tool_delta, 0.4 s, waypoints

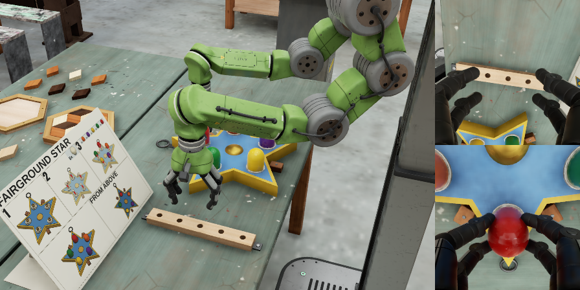R -49 855 1315, 0 100 0, -34 0 -94, 30, tips 19 -22 146, 18 24 146, -18 25 146, -18 -23 146. L -55 764 887, 0 100 0, -98 0 21, 69, tips 19 42 147, 18 -43 147, -18 -42 147, -18 43 146. Base. Camera 941, 0 57 82, 100 0 0

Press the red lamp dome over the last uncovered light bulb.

R501500502500500500485t498526488i502461480m502461481r502537482 L500499500500500500499t500500500m500499500r500500500
